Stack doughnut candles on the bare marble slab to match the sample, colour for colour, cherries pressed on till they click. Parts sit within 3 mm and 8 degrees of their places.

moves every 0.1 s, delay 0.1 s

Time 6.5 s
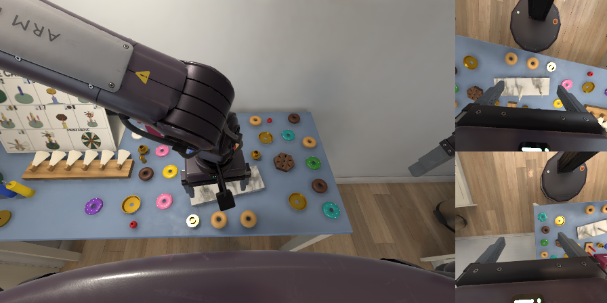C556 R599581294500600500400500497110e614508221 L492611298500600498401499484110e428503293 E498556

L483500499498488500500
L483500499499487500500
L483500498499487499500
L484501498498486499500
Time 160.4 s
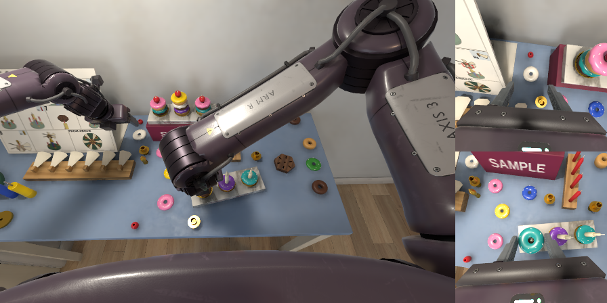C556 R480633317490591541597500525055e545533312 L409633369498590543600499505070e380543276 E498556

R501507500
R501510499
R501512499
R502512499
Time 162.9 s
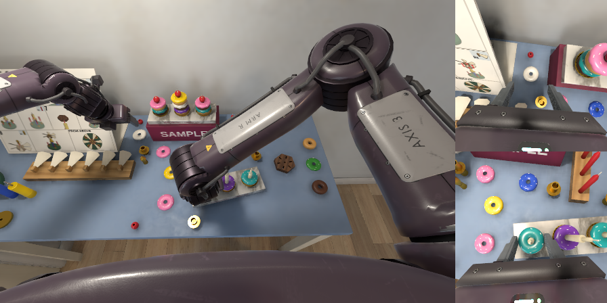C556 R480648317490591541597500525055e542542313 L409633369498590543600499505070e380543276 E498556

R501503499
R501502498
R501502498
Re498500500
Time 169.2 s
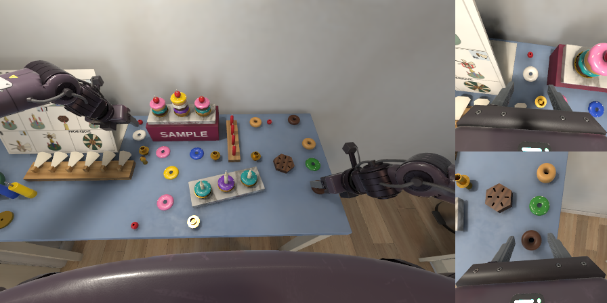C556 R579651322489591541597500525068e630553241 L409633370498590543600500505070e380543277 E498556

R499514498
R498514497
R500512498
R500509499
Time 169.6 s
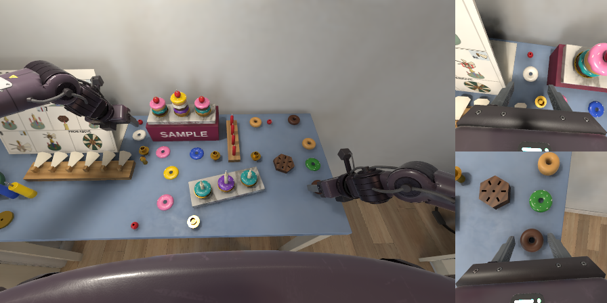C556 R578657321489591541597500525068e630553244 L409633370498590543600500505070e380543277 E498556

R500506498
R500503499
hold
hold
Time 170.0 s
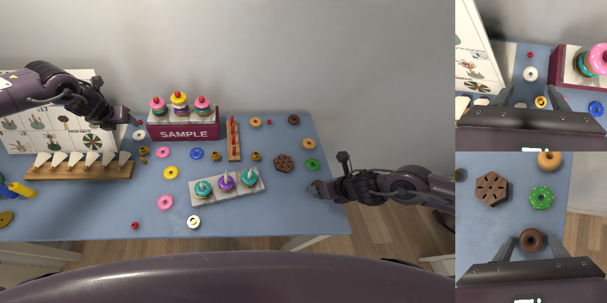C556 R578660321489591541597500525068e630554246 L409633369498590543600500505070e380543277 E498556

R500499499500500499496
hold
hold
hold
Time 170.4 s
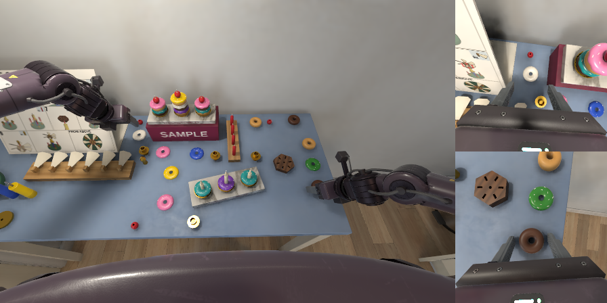C556 R578660321490591541597499525068e630554247 L409633369498590543600500505070e380543277 E498556

hold
R500499499500500500496
hold
R500500499500500501496
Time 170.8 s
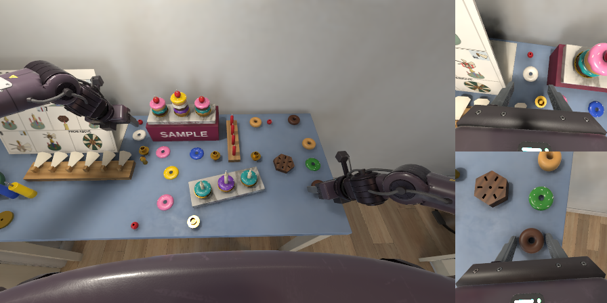C556 R578660321490591541597499525060e630554247 L409633370498590543600500505070e380543277 E498556

hold
R500499499500500500496
R500499499
R500499499500500500496
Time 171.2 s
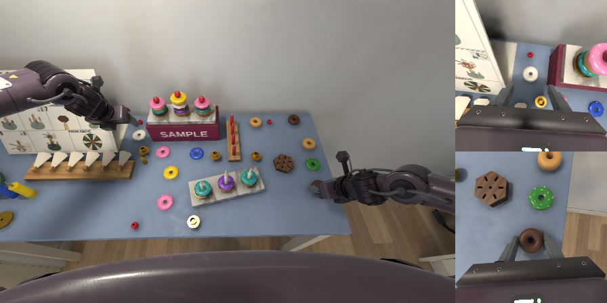C556 R578660321490591541597500525052e630554247 L409633370498590543600500505070e380543277 E498556

hold
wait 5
R499500499
hold
hold
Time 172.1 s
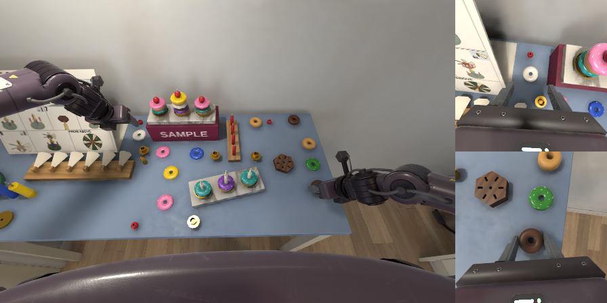C556 R578660321490591541597500525051e630554247 L409633370498590543600500505070e380543277 E498556

hold
R499497499e500507497 Le501506501
R499494499
R499488499
R497482500
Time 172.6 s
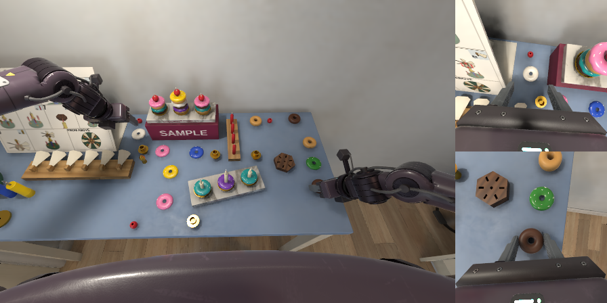C556 R578657321489591541597500525051e630553245 L409631369498591542600500505070e380542276 E498556

R492479500
R485476503
R476476505
R467478506
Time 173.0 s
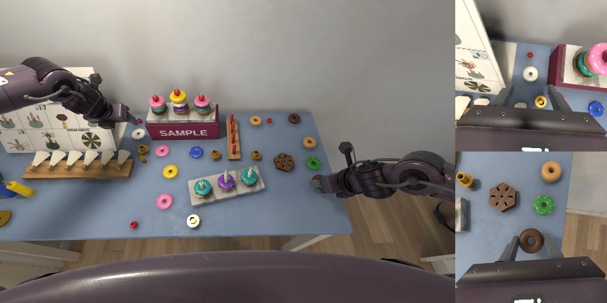C556 R574648322489591541597500525051e630553244 L409631370498590543600500505070e379542277 E498556

R461481507
R458485508
R457486506
R456485503
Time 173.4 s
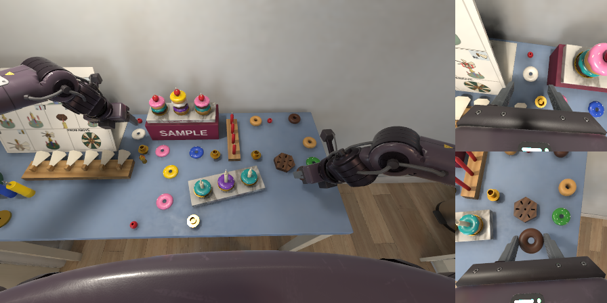C556 R558640325490591541597500525051e627552261 L409631370498590543600500505070e380542276 E498556

R457484501
R457483500
R458482498e464487549
R459480495e459483545
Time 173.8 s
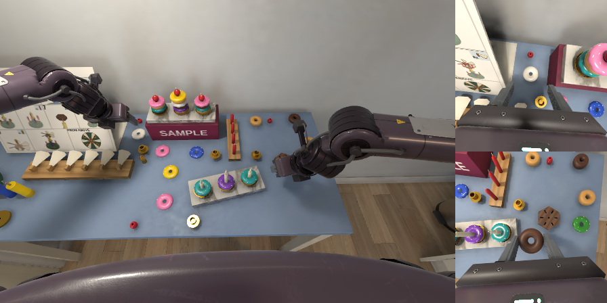C556 R539633326489591541597500525051e617549283 L409631369498590543600500505070e380542276 E498556

R460480494e457484539
R459482493e453480535
R458487494e448473530
R459493494e446471524
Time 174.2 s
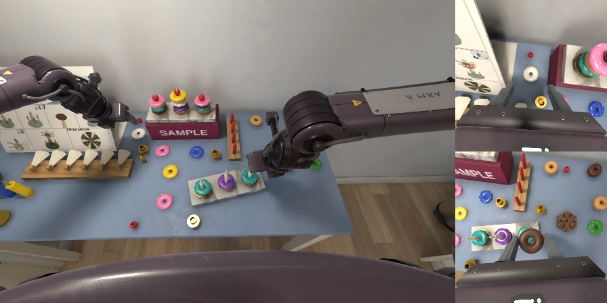C556 R521625324490591541597500525051e598541301 L409631369498590543600499505070e380542276 E498556

R464498495e451478516
R470501496e461489511
R477503496
R483503497
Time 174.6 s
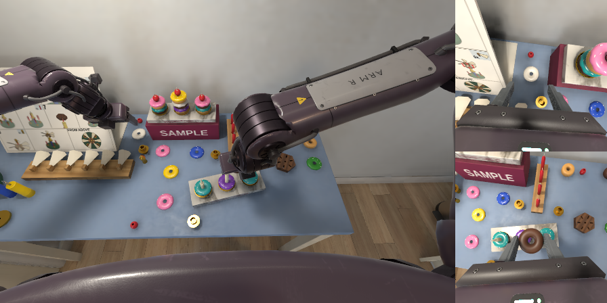C556 R505624323490591541597499525051e577531309 L409631369498591542600499505070e380542276 E498556

R489502498
R493501498
hold
hold
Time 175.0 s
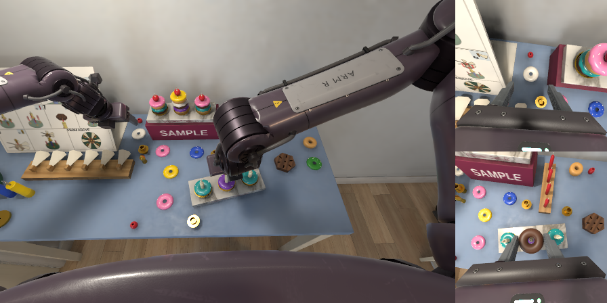C556 R499625322490591541597500525051e571532311 L409631369498590543600499505070e380542276 E498556

hold
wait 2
R502500499
hold
R502499498
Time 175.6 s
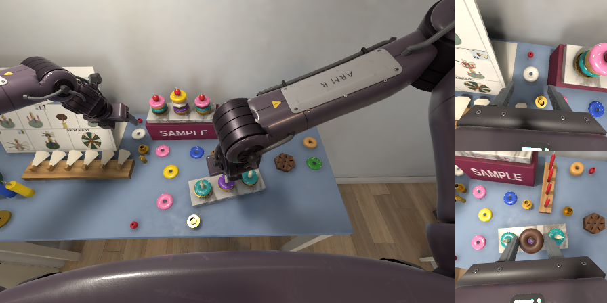C556 R499625322490591541597500525051e571532311 L409631369498590543600499505070e380542276 E498556

hold
R501499499
hold
R501501499
R501502499
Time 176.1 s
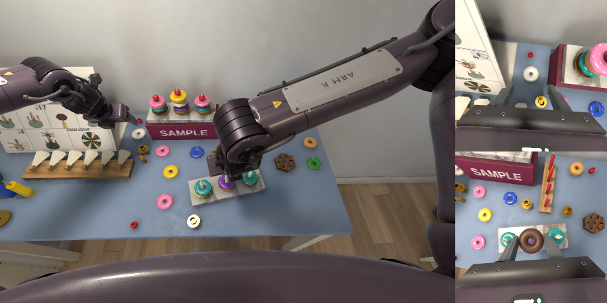C556 R499625322490591541597500525051e571532311 L409631369498590543600499505070e380542276 E498556

R500502500
R500503500
R501504499
R501505499
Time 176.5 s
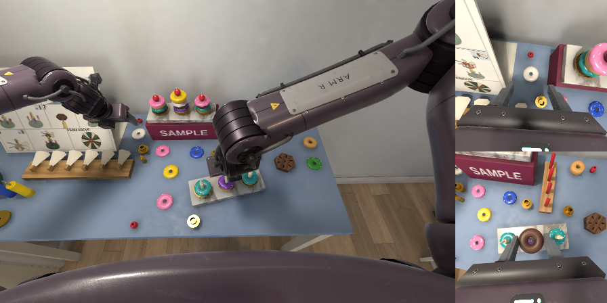C556 R499627322490591541597500525051e570533311 L409631369498590543600499505070e380542276 E498556

R501506499
R501506498
R501505498
R501505499
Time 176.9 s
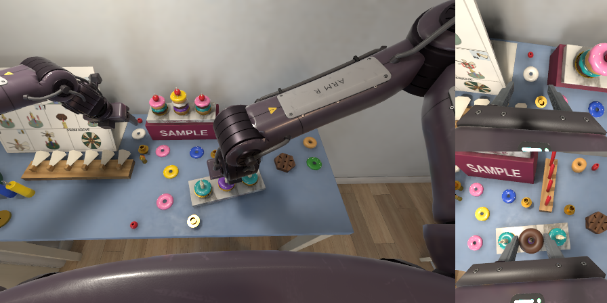C556 R499629322490591541597500525051e570534312 L409631369498590543600499505070e380542276 E498556

R501505499
R501504499
R501505499
R501505498
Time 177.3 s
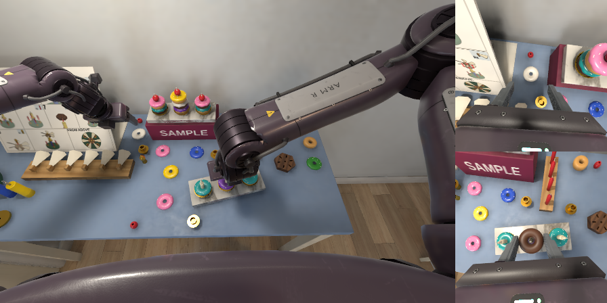C556 R499632322490591541597500525051e570536312 L409631369498590543600499505070e380542276 E498556

R501505498
R501505499
R501505499
R501504499
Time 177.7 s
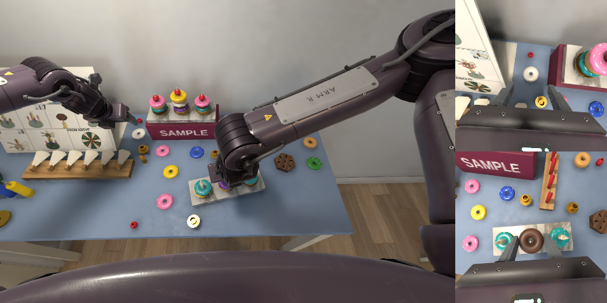C556 R499634322490591541597500525051e569538312 L409631369498590543600499505070e380542276 E498556

R501504499
R501505499
R501506499
R502505499
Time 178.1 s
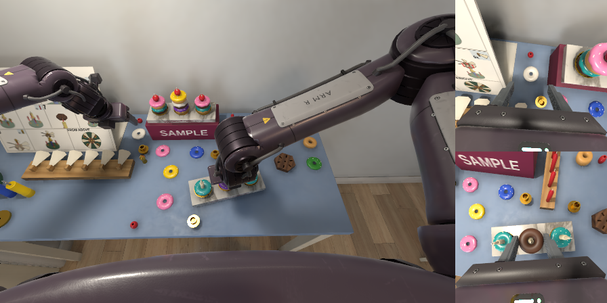C556 R499637322490591541597500525051e569539313 L409631369498590543600499505070e380542276 E498556

R501505499
R501505499
R501505499
R501505499
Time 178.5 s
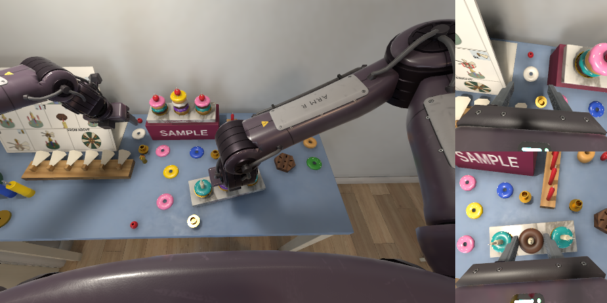C556 R499639322490591541597500525051e568541313 L409631369498590543600499505070e380542276 E498556

R501505499
R501505499
R500505500
R500505500
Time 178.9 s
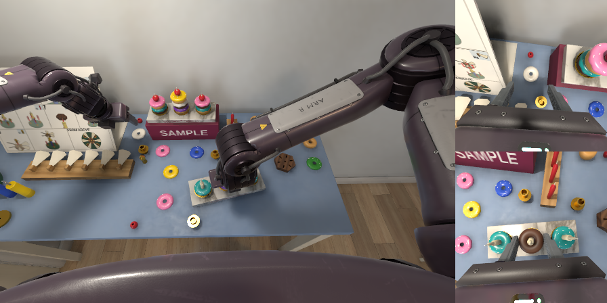C556 R499642322490591541597500525051e568543313 L409631369498590543600499505070e380542276 E498556

R501504499
R501505499
R501505499
R501503499
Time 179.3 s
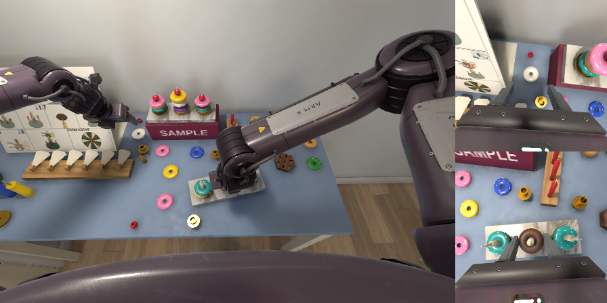C556 R499644322490591541597500525051e568544314 L409631369498590543600499505070e380542276 E498556

R501502499
hold
R501501499
R501501499
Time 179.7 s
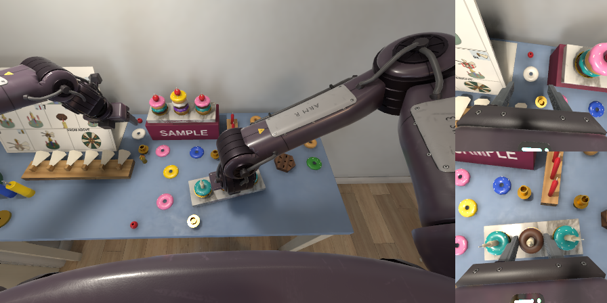C556 R499645322490591541597500525051e568545314 L409631369498590543600499505070e380542276 E498556

hold
hold
hold
R501500499500500500515
R501500499500500500511
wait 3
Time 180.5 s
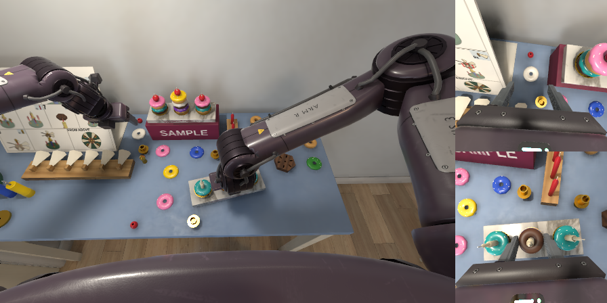C556 R499646322490591541597500525051e568545314 L409631369498590543600499505070e380542276 E498556

hold
R501498499e498496500
R501495498
R501490498
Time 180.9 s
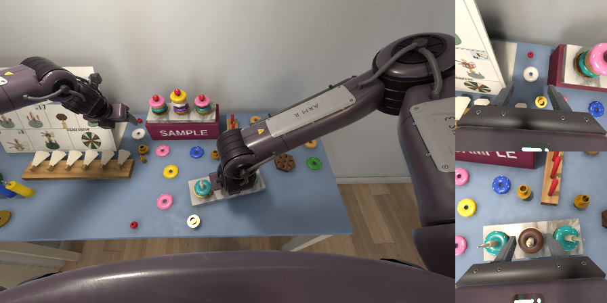C556 R499646322490591541597500525062e567544314 L409631369498590543600499505070e380542276 E498556

R501485498
R502480497
R502473496
R506468497
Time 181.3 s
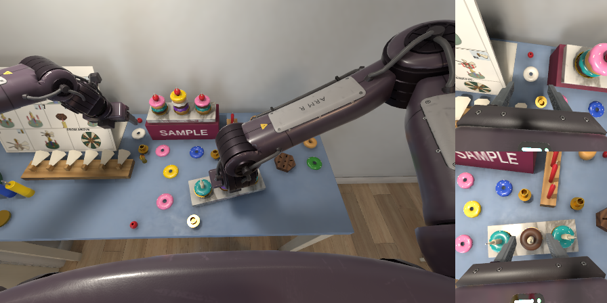C556 R499639322489591541597500525062e568540313 L409631369498590543600499505070e380542276 E498556

R511465502
R520469508
R531477514
R538488519
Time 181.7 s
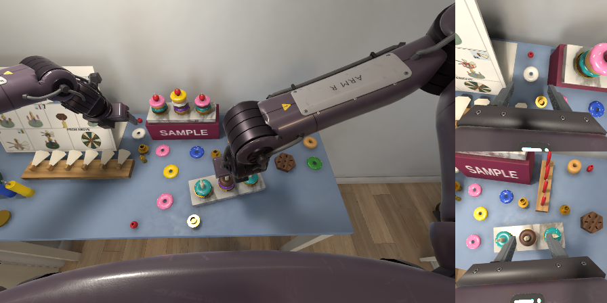C556 R504625323490591541597500525062e577532310 L409631369498590543600499505070e380542276 E498556

R540496522e544500480
R541500523
R542501524
R542502523
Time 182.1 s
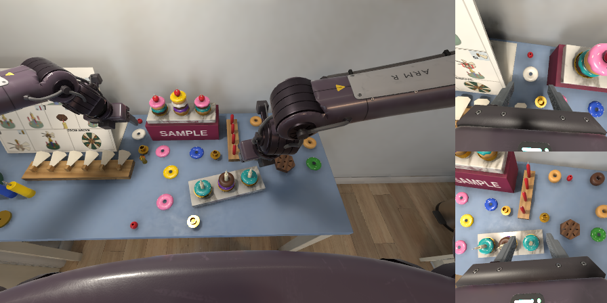C556 R520623332489591541597500525062e596533300 L409632369498590543600499505070e380542276 E498556

R541502523
R540503522501501500506
R540503522
R539503522e517505480
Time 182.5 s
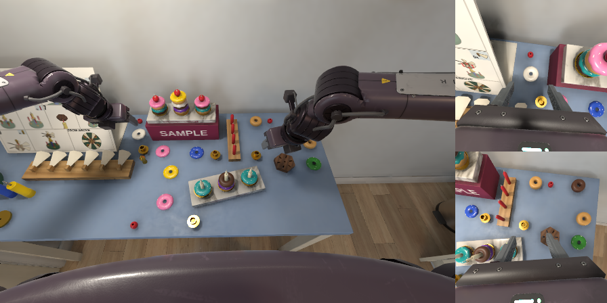C556 R538625343490591541597500524062e611537289 L409632369498590543600499505070e380542276 E498556

R539503522e513504483
R539501523e511505485
R540501523e509505488
R540503523e506505492
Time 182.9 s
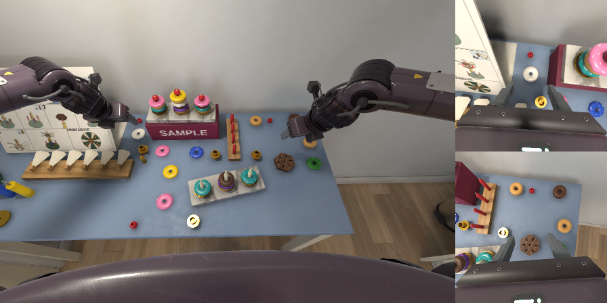C556 R556625353490591541597500524068e618539280 L409631369498590543600499505070e380542276 E498556

R540505522e504504495
R537511520
R532519517
R524525512
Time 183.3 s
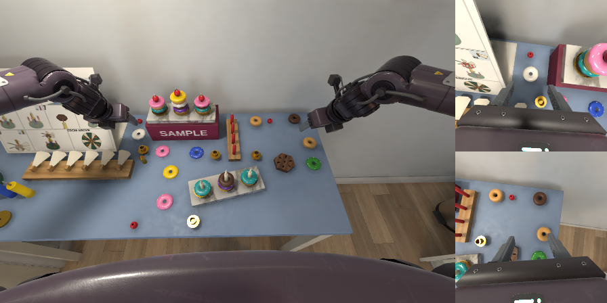C556 R573629363490591541597500524068e620542276 L409632369498590543600500505070e380542276 E498556

R515527507e497514507
R508525503
R504520501
R501513500
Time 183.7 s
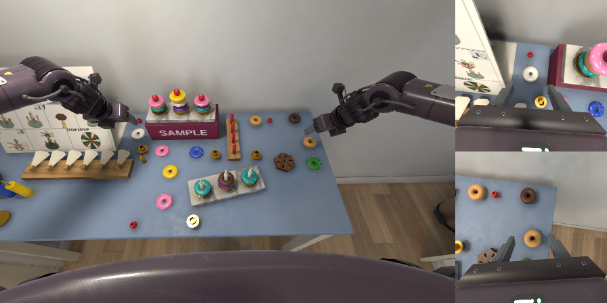C556 R580640367490591541597500524068e620546278 L409631369498590543600500505070e379542276 E498556

R500509499
R501504499
hold
R500500499
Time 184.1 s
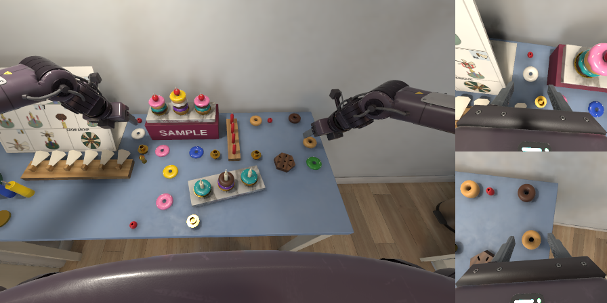C556 R581645368490591541597500524068e619547279 L409631369498590543600500505070e379542276 E498556

hold
hold
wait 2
R499498499
R498498499
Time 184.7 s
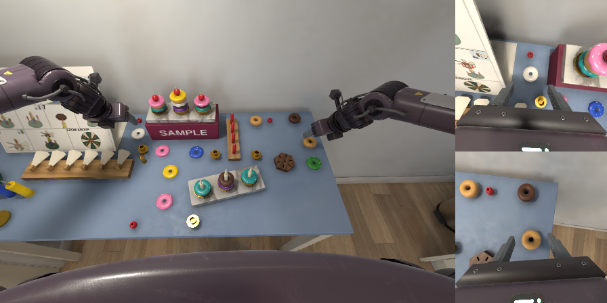C556 R581645368490591541597500524068e619547279 L409631369498590543600500505070e379542276 E498556

hold
hold
hold
R500501498
R500503498
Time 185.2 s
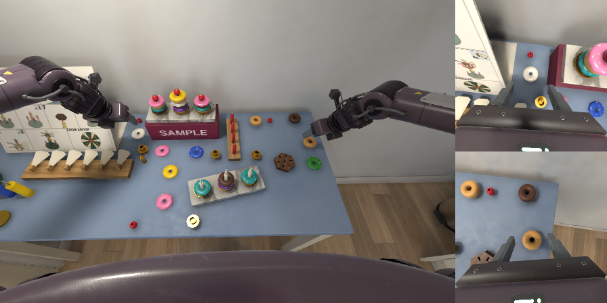C556 R581645368490591541597500524068e619547279 L409631369498590543600500505070e379542276 E498556

R501505498
R501508498
R500512498
R500514498
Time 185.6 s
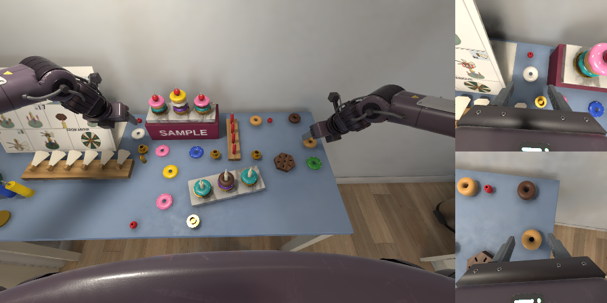C556 R581648367490591541597500524068e619548280 L409631369498590543600500505070e379542276 E498556

R500515498
R501515498
R500512499
R499509499
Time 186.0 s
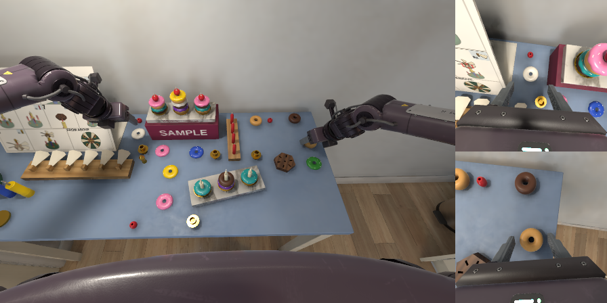C556 R581655367490591541597500524068e618551281 L409631369498590543600500505070e379542276 E498556

R500506499
R500504499
hold
R500499499
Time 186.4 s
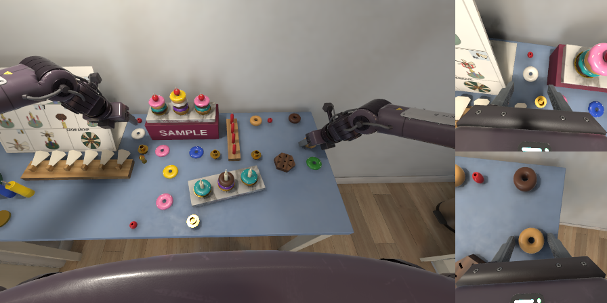C556 R581658367490591541597500524068e617552282 L409631369498590543600500505070e379542276 E498556

R500499499500500500496
R500499499
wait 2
R500499499500500500496
hold
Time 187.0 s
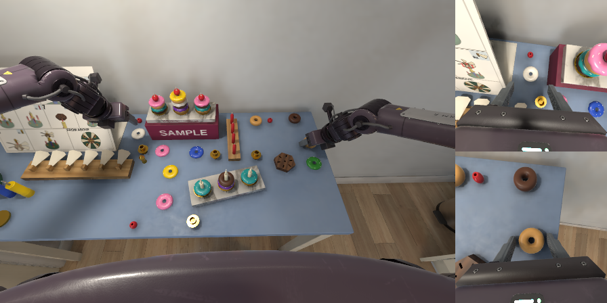C556 R581658367490591541597500524061e617552282 L409631369498590543600500505070e379542276 E498556

R500499499500500500496
hold
R500499499500500500496
hold
